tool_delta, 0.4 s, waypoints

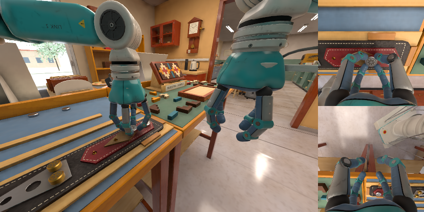R 139 113 174, 0 100 0, -100 0 -8, 40, tips 0 -27 123, 27 0 123, 0 27 123, -27 0 123. L -73 160 241, 0 100 0, -5 0 100, 25, tips 0 19 123, 19 0 123, 0 -19 124, -20 0 123. Base. Camera 1056, 0 38 92, 100 0 0

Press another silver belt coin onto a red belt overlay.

R500500500500500500501t500500501i500500500m500501500r500500500 L500500504500500500485t500497499i496500498m500504498r503501499 B500500500
